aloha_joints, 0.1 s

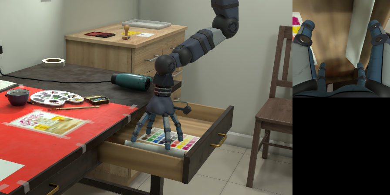R joints -50 -18 88 -11 -64 15, 96 172 707, 0 13 -99, 70 71 10, 150, tips 0 -86 147, 86 0 147, 0 86 147, -86 1 147. Torso joints 483. Base. Camera -422 1430 1290, 39 -87 -31, -91 -42 4
[-0.881, -0.307, 1.536, -0.196, -1.118, 0.270, 1.00, 0.000, -0.086, 0.147, 0.086, 0.000, 0.147, 0.000, 0.086, 0.147, -0.086, 0.001, 0.147, 0.483, 0.000, 0.000, 0.000]

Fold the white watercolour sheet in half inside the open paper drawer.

[-0.887, -0.318, 1.550, -0.144, -1.158, 0.229, 1.00, 0.000, -0.087, 0.147, 0.087, 0.000, 0.147, 0.000, 0.086, 0.147, -0.086, 0.001, 0.147, 0.483, 0.000, 0.000, 0.000]
